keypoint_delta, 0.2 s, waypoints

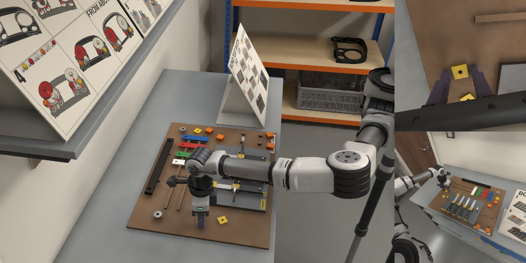R -6 895 757, 0 100 0, 4 0 100, 36. Base. Camera 915, -1 60 80, 100 2 0

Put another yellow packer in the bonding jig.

R500496500501500521499500479 B500500500
